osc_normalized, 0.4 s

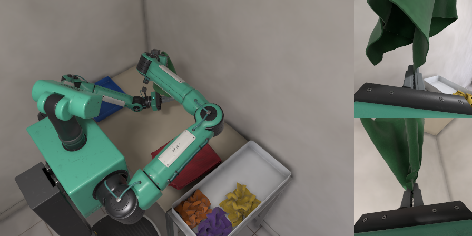R 611 252 627, 71 49 -50, -57 82 0, 3. L 664 235 310, 80 -58 18, -59 -81 0, 2. Base. Camera -27 -627 1543, 39 47 -79, 76 -64 0

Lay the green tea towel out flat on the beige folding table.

[-0.020, -0.055, -0.035, -0.002, 0.003, 0.017, 0.89, 0.004, 0.037, 0.058, 0.151, -0.085, 0.025, 1.00, 0.000, 0.000, 0.000]
